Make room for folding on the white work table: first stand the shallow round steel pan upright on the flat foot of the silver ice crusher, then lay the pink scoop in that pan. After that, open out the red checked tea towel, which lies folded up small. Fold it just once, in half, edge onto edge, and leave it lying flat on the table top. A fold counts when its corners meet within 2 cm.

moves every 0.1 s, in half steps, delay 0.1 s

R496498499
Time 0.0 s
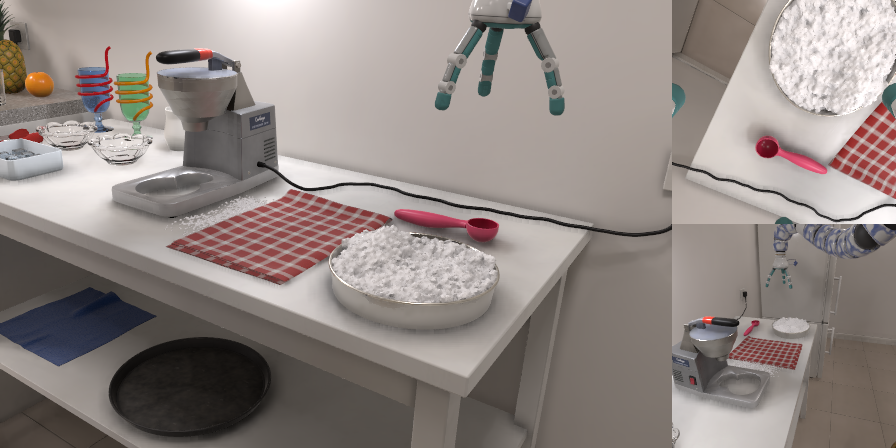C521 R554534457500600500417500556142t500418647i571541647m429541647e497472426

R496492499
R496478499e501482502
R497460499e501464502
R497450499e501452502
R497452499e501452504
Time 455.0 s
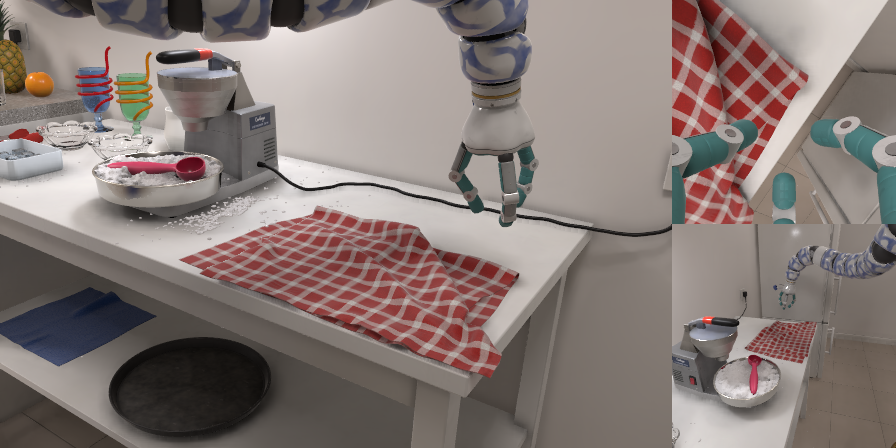C521 R558569449519597515587491451044t500470647i526515646m474515646e487500405

R484500514498504501500t500492500i507504500m493504500
R469502532499510503500
R448506556498516507500
R432508572497522510500
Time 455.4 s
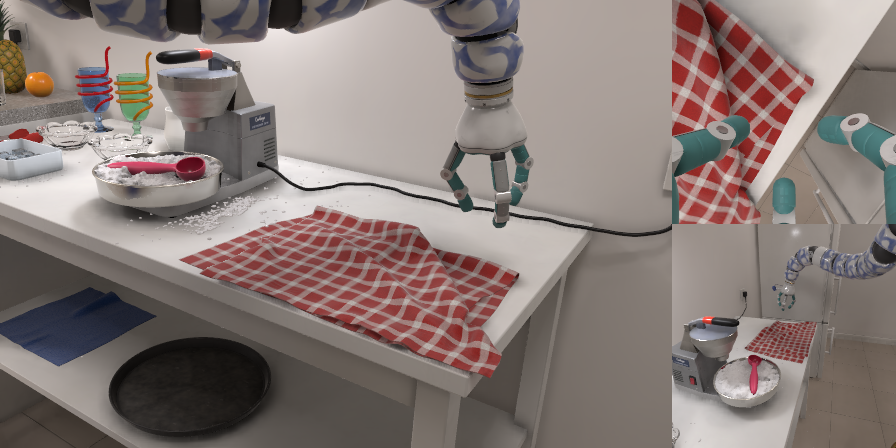C521 R555570453518597513585491448058t500463647i532519647m468518647e485501407

R420510587498526511500
R413512591498528511500
R408514595496530512500
R408516595496530512500
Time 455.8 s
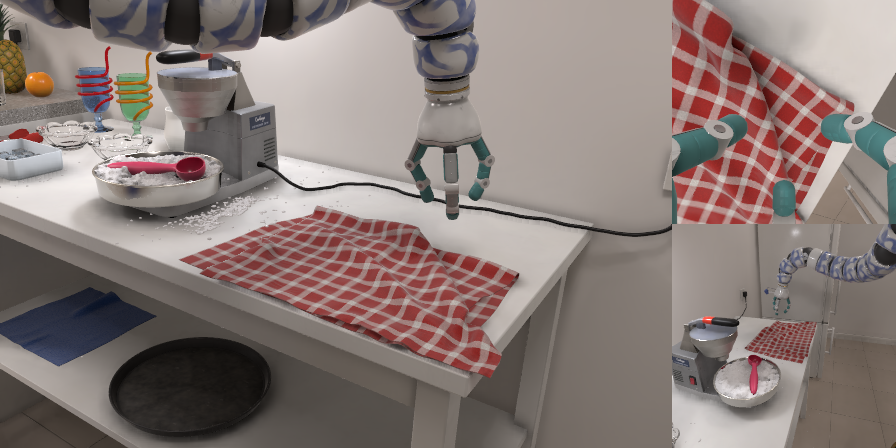C521 R541572467514599509576495435060t500462647i533519647m468519647e481504416

R406520596496528512500
R404528590496528514500e472518571
R405534586498526511500
R404538584498526511500
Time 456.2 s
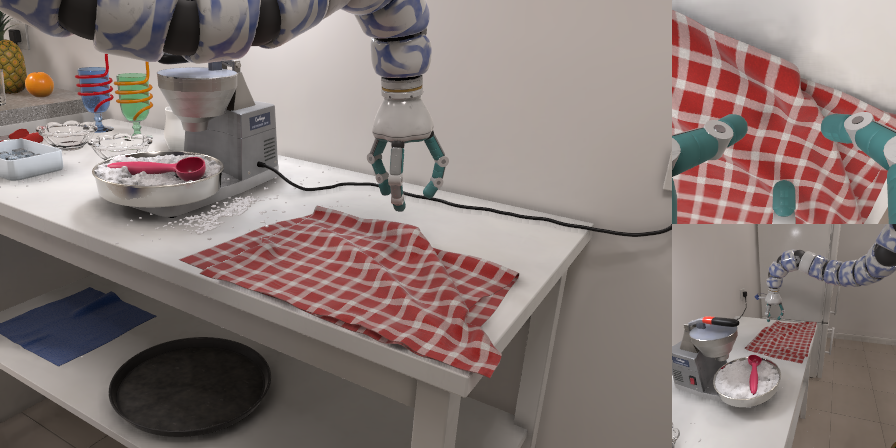C521 R526577482509600505565498424060t500462647i533519647m468519647e476508428

R404544582497526510500
R402546578497526510500
R405548575497524510500
R408548570497522510500
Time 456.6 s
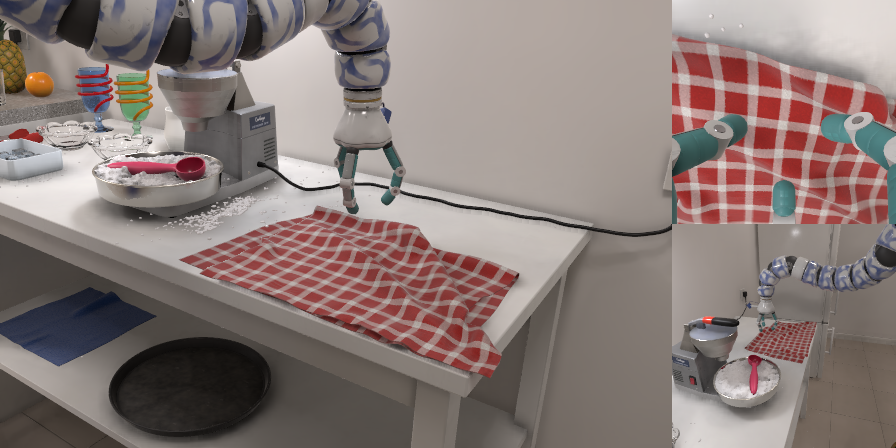C521 R511584495504600503553500415060t500462647i533519647m468519647e469513440

R423544558496518508500
R436540548498514505500
R458536531499510503500
R473534520
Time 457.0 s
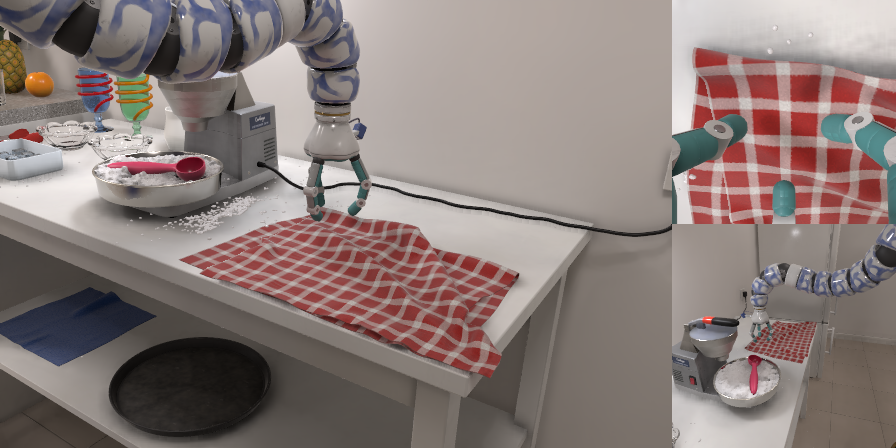C521 R500592503500600500545500411060t500462647i533519647m468519647e463518448

R488534508
R495534504
R498524501
hold
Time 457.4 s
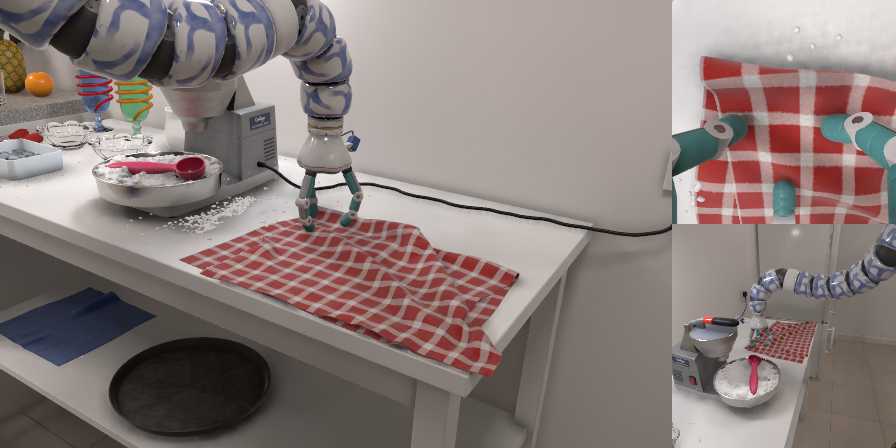C521 R498598505500600501544501410060t500462647i533519646m468519646e461520450

hold
hold
R487500513
R476500527m499500500
